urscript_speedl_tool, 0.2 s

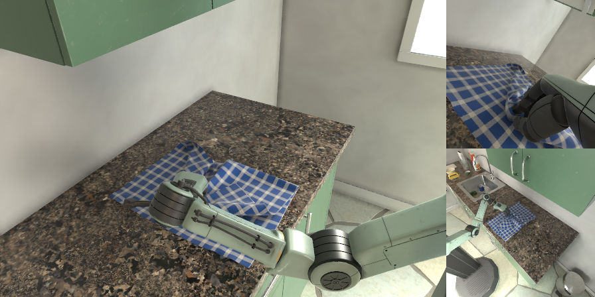R -120 655 677, -8 96 28, 23 -25 94, 0, tips 21 54 145, 28 71 151, 5 66 148, -16 64 145. Camera 681, -2 57 82, 100 3 0

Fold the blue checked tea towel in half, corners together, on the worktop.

speedl(in_tool([0.000, 0.000, 0.000, 0.00, 0.00, 0.00]), a=5)
rq_move(255)
set_thumb([-0.011, -0.077, 0.040])
set_index([0.001, 0.042, 0.018])
set_middle([0.002, 0.023, 0.011])
set_ring([0.000, 0.014, 0.000])
